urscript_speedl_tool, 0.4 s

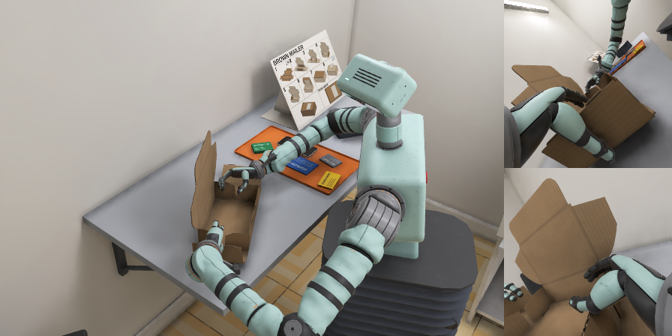R -61 1028 1304, -28 21 -94, -96 -14 25, 40, tips 17 14 104, 17 66 105, 6 68 105. L -90 1028 1053, 3 86 51, -5 51 -86, 81, tips 13 11 103, 18 -89 104, 3 -90 106. Base. Camera 1098, 0 59 81, 100 0 0

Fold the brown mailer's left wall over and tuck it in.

speedl(in_tool([0.001, -0.001, 0.000, 0.00, 0.00, 0.00]), a=5) # right
rq_move(123) # right
set_thumb([0.000, 0.000, 0.000]) # right
set_index([0.000, 0.000, 0.000]) # right
set_middle([0.000, 0.000, 0.000]) # right
speedl(in_tool([0.002, -0.018, 0.012, 0.51, -0.01, -0.01]), a=5) # left
rq_move(0) # left
set_thumb([0.000, 0.000, 0.000]) # left
set_index([0.000, 0.000, 0.000]) # left
set_middle([0.000, 0.000, 0.000]) # left
set_base([0.000, 0.000, 0.000])
